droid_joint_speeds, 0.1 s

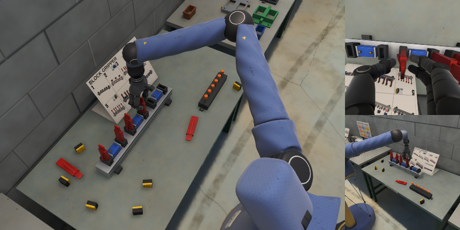R joints 116 50 -128 96 -73 14 41, 784 -456 197, -2 -1 -100, -1 100 -1, 32, tips 0 -28 176, 15 26 178, -15 26 178. Torso joints 726. Base. Camera 198 259 1379, 28 -50 -82, -87 -49 0

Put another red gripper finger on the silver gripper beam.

[0.08, 0.00, 0.03, -0.01, -0.10, 0.06, -0.03, 0.75, 0.000, -0.046, 0.000, 0.000, 0.047, 0.000, 0.000, 0.047, 0.000, 0.001, 0.000, 0.000, 0.00]
